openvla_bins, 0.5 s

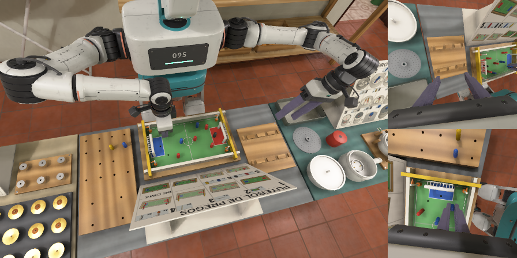R -116 13 785, -8 46 88, -23 -87 43, 12. L 349 -50 744, -40 49 77, -88 1 -47, 76. Base. Camera 747, 8 -46 -89

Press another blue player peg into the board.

128 130 131 128 128 128 0 128 128 128 128 128 128 152 128 128 128
